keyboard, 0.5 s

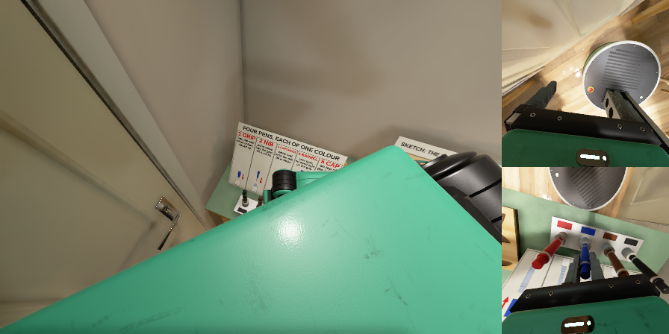R 98 756 254, 0 100 0, -100 0 -2, 17. L -295 968 -122, 0 100 0, 90 0 43, 110. Base. Head -26 60. Camera 1674, 0 87 50, 100 0 0

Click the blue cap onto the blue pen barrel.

R> r4 w1 z16
